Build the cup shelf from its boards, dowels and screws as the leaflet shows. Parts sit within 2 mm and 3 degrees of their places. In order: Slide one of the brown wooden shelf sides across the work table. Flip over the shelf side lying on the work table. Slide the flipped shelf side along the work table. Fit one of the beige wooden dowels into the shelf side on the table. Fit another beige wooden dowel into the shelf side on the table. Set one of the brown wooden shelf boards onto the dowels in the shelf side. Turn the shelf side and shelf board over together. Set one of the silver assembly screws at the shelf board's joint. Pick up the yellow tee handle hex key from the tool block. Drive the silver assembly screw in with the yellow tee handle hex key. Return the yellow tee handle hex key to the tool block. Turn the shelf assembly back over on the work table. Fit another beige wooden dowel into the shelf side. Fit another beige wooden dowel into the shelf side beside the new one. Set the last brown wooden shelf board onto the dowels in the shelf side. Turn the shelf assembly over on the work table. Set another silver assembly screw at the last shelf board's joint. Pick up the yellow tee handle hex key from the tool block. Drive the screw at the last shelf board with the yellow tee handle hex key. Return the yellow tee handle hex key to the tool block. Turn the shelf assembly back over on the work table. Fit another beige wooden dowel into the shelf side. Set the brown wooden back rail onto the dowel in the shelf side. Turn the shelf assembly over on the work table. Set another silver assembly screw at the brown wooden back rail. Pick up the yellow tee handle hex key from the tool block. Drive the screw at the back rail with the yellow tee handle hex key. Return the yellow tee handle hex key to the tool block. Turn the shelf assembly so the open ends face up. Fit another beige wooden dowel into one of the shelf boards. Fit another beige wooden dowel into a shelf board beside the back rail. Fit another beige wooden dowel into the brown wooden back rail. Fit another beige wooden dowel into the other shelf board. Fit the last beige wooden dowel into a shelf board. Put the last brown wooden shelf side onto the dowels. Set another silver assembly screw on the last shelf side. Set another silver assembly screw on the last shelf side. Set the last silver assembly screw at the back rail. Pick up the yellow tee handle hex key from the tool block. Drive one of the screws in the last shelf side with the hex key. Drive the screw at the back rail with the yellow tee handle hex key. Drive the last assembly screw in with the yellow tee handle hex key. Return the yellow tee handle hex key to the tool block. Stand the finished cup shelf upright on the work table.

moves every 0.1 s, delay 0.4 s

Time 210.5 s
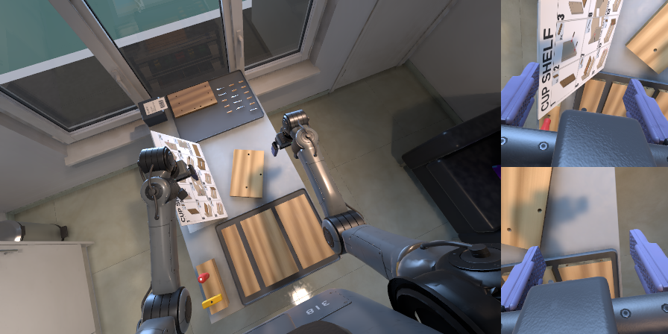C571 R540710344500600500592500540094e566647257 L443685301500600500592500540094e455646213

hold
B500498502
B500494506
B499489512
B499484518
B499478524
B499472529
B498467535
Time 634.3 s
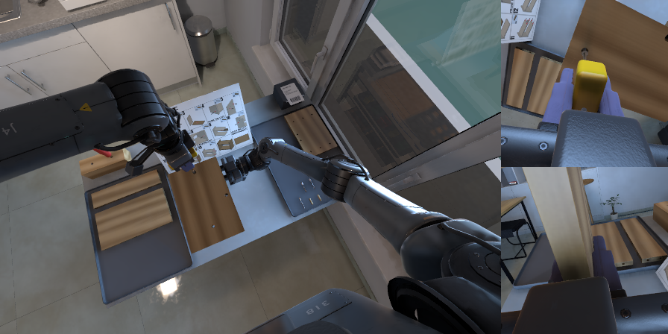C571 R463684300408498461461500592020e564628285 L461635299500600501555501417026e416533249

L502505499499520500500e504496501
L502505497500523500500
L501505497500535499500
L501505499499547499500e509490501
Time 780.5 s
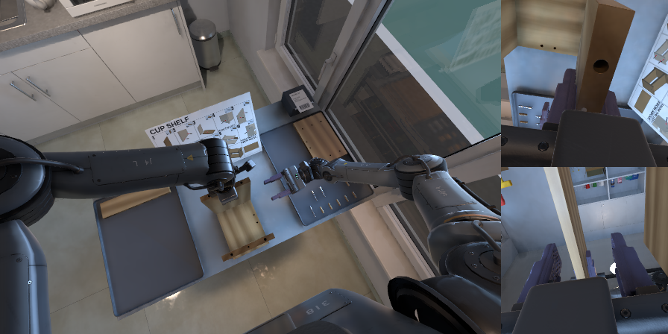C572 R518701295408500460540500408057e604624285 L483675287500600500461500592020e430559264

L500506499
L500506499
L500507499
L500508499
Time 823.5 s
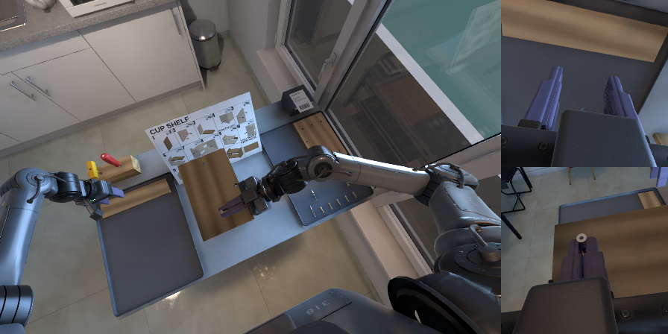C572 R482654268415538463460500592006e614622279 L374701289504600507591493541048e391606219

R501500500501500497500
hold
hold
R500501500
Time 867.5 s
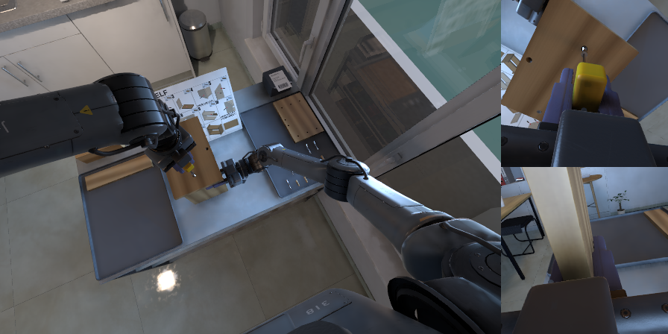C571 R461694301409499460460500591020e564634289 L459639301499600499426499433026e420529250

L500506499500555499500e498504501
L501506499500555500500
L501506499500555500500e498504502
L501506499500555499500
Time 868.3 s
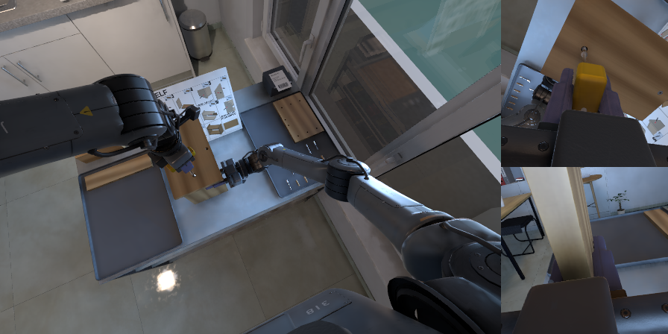C571 R461694301409499460460500591020e564633289 L459639300499600500438499578026e421529250

L501506499500551500500
L500506499500532500500
L500506499500512500500
L500506499500504500500
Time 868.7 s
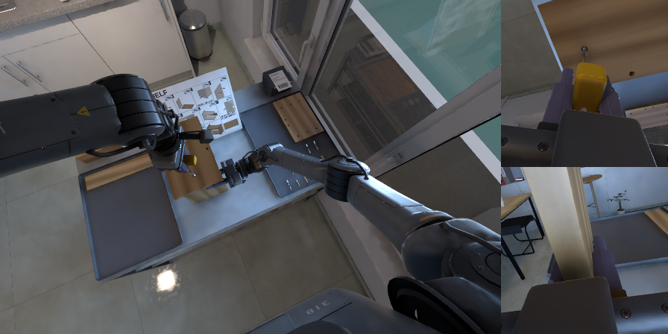C571 R461694301409499460460500591020e564634289 L459639301500600500514500599026e420529250

hold
hold
L500503499500500500500
L500501499500499500500
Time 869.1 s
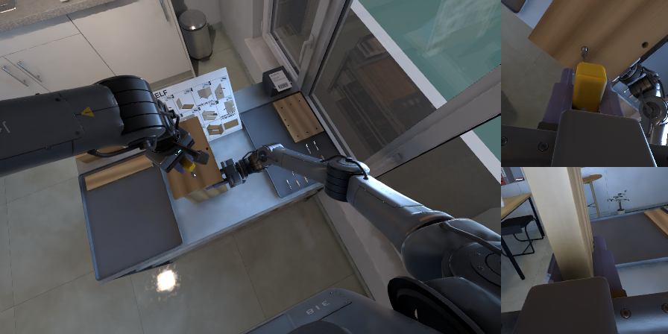C571 R461694301409499460460500591020e564634289 L459640301500600500558500582026e422527250

L500497499
L501494499500496499500
L500495499500477499500
L500498500500457500500
L500500501500449500500
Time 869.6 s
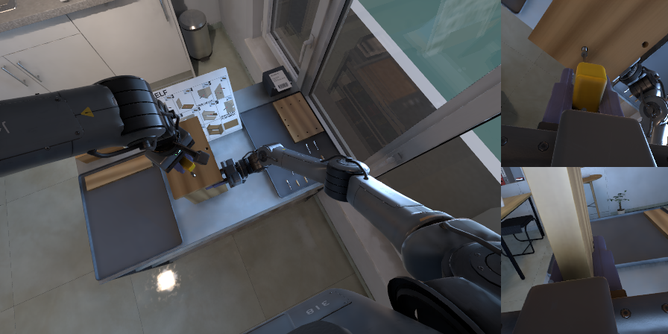C571 R461694301409500460460500591020e564634289 L459639301500600500558500582026e422527250

L500500501500448500500
L499500500500447500500
L499500500500447500500e493511501
L500500500500447500500
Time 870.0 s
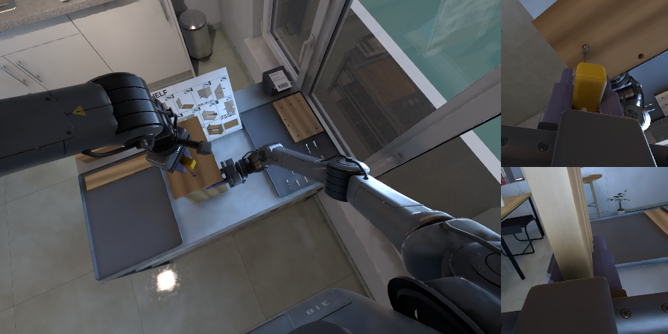C571 R461694301409500460460500591020e564634289 L459638300500600501526499597026e419528249

L500500501500447500500
L500500500500448500500
L500500500500448500500e495510501
L500500500500447500500
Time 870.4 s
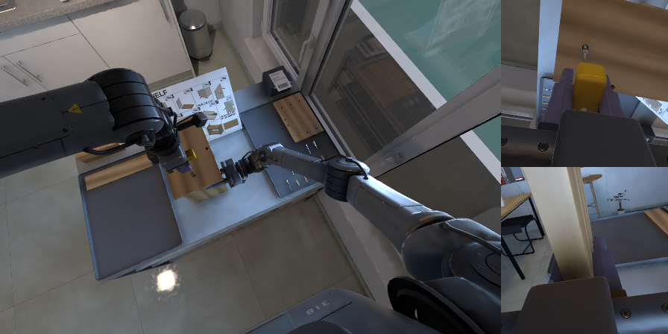C571 R461694301409500459459500591020e564634289 L459638300500600500448500585026e415534250

L500500501500447500500
L500500500500447500500
L500500500500447500500e501500500
L500500501499447500500
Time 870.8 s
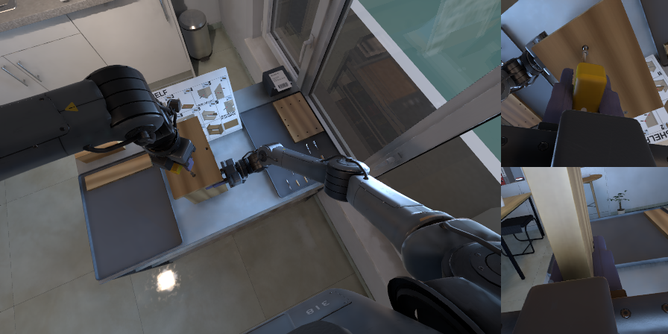C571 R461694301409500459459500591020e564634289 L459638300500600500402500521026e412539250

L500500501499447500500e500502501
L499500500500447500500e501497500
L499499500500447500500
L500499501500447500500e501498500
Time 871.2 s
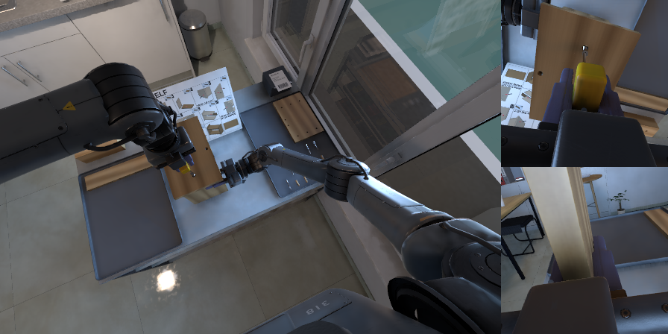C571 R461694301409500460460500591020e564634289 L459638300500600500418500442026e411543251

L500500501500447500500e502497500
L500500501500448500500e501498500
L500500500500447500500e500499500
L499499501500447500500
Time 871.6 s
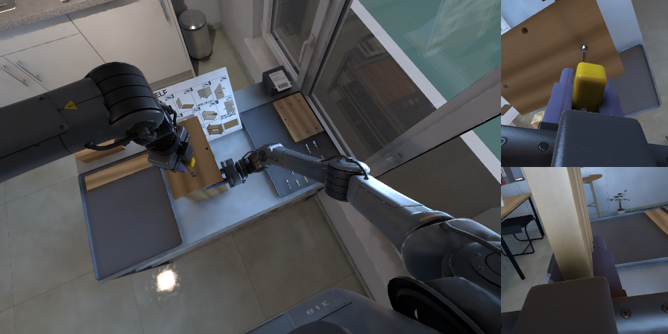C571 R461694301409500460460500591020e564634289 L459638300500600500486500401026e411544251

L500499500500447500500e500500500
L500499500500447500500e501497500
L500500500500451500500
L499500500500470500500
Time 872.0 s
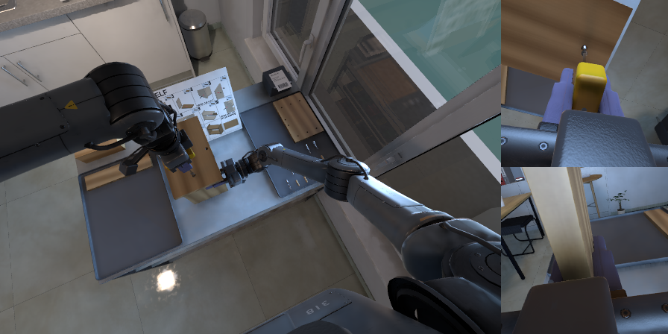C571 R461694301409500460460500591020e564633289 L459638301500600500563500422026e411542251

L499500500500490500500
hold
hold
L500500500500500500500
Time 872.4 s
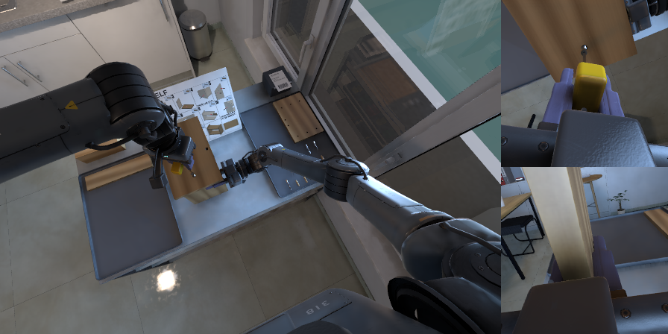C571 R459690300408500460460500592020e561629287 L457633299500600500599500490026e408540250

hold
hold
L500499501
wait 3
L500500500500502500500
L500500500500504500500
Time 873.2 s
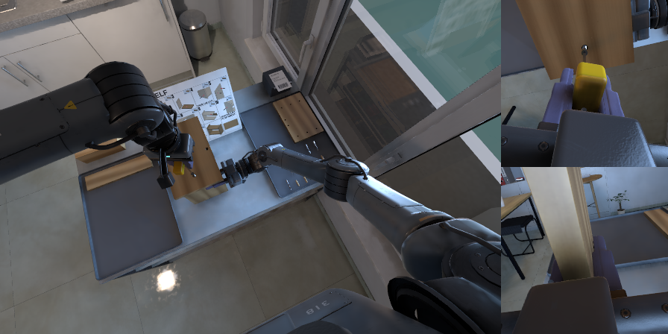C571 R459690300408499460460500592020e561629287 L457633299500600500600500499026e408540250

L500502500
L500503500
L500503500
L499502501
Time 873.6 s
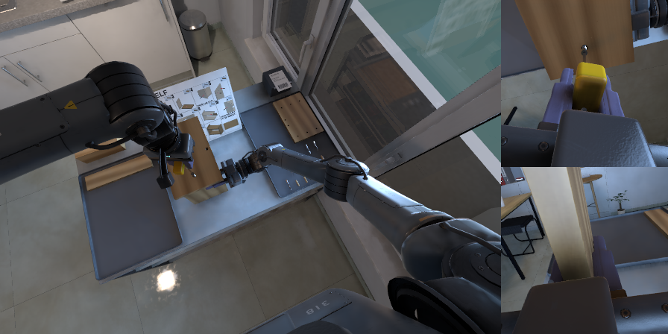C571 R459690300408500460460500592020e561629287 L457633299500600500600500497026e408540250

L500503500
L500503500
L500502500
hold
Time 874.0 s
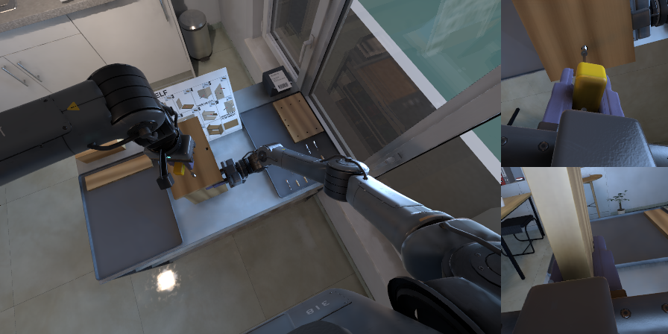C571 R459690300408499460460500592020e561629287 L457634299500600500600500495026e408541250

hold
L500504499
L501505499500504500500
L501506499500523500500e503495500
L500506499500543500500
L500506499500552500500
L500506499500554500500e505490500
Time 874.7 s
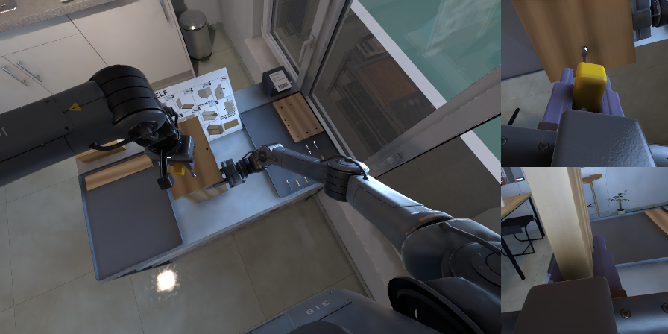C571 R459690300408499460460500592020e561629287 L457635299500600500600500495026e408541250

L500506499500555500500
L500505499500553500500
L501505499500540500500e506493500
L501505499500526500500
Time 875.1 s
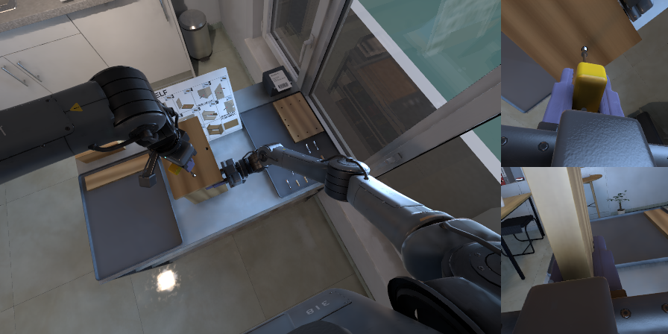C571 R461694301409499460460500591020e564634289 L459639301500600500584500446026e412542251

L501505499500520500500
L500505499500520500500
L500505499500520499500
L500506499500522499500
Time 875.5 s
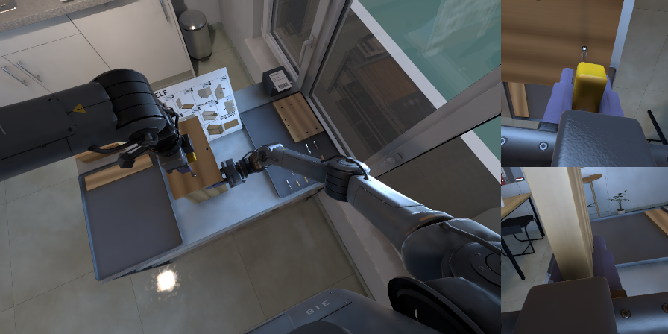C571 R461694301409499460460500591020e564634289 L459640301500600500528500404026e415537251

L501506500501534500500e506493501
L501506499501548500500
L500506499501554500500
L500506499500555500500
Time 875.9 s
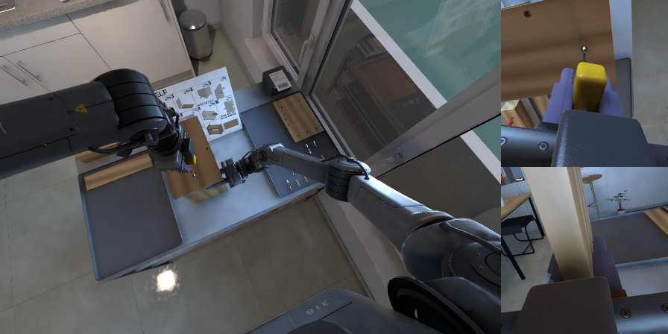C571 R461694301409499460460500591020e565634289 L459639301500600499500499400026e416535251

L500506500500555500500e504498501
L500506499500555499500
L501506499500555499500e499502501
L501506499501555500500
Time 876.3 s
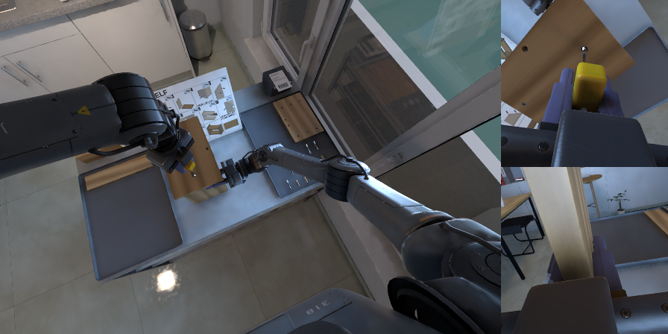C571 R461694301409499460460500591020e564634289 L459640300500600500441500419026e419531250

L501506499500555500500e499503502
L501506499500555499500
L501506499500555499500e498504501
L501506499500555499500e496507501
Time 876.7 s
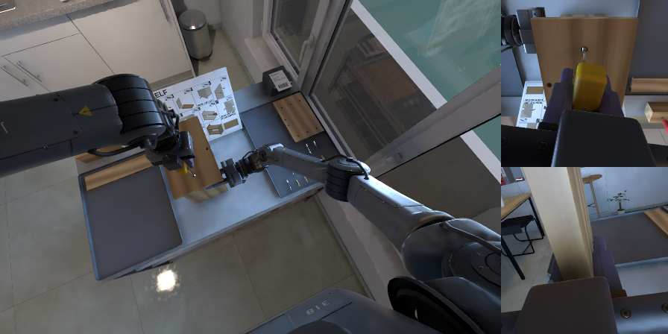C571 R461694301409499460460500591020e564634289 L459639301500600499401500487026e420529250

L501506499500555499500e498504501
L501506499500555499500e499504501
L501506499500555499500e500503501
L501506499500556499500e500503502
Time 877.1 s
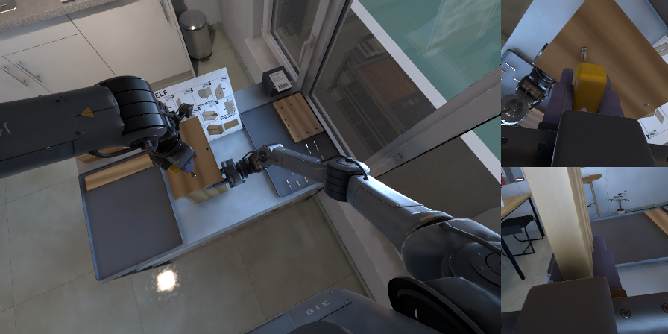C571 R459690300408499460460500592020e562629287 L457635299499600500423499564026e418525249

L501506499500555500500e500502502
L501506499500551500500
L501506499499533499500
L501506499500513499500
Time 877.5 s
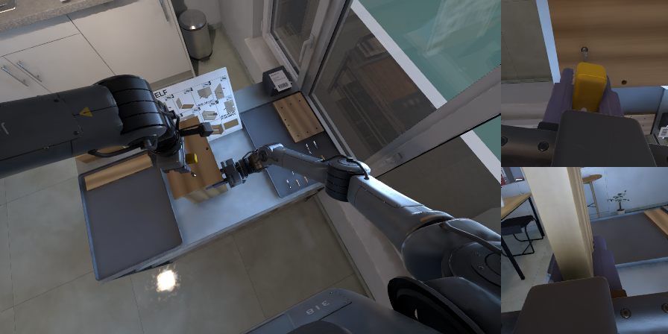C571 R461694301409499460460500591020e565634289 L459640300499600500493499600026e420529250

L501506499500504500500
hold
hold
L500503498500500499500
